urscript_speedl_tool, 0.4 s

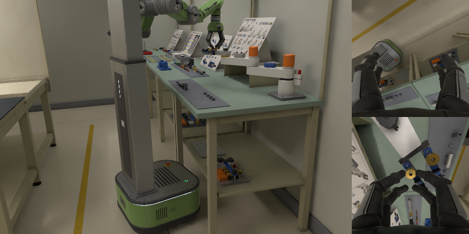R 232 176 1932, -1 100 8, -98 0 -18, 19, tips 19 -17 146, 18 18 146, -18 11 145, -18 -12 144. L -391 204 2209, 0 100 0, 27 0 96, 126, tips 18 74 147, 18 -74 147, -18 -74 147, -18 74 147. Base. Camera 1196, -1 30 95, 100 4 0

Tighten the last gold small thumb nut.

speedl(in_tool([0.004, -0.016, 0.000, 0.09, -0.01, 0.93]), a=5) # right
rq_move(251) # right
set_thumb([0.000, 0.023, -0.011]) # right
set_index([0.000, -0.027, -0.017]) # right
set_middle([0.000, -0.025, -0.015]) # right
set_ring([0.000, 0.025, -0.012]) # right
speedl(in_tool([0.000, 0.000, 0.000, 0.00, 0.00, 0.00]), a=5) # left
rq_move(0) # left
set_thumb([0.000, 0.000, 0.000]) # left
set_index([0.000, 0.000, 0.000]) # left
set_middle([0.000, 0.000, 0.000]) # left
set_ring([0.000, 0.000, 0.000]) # left
set_base([0.000, 0.000, 0.000])
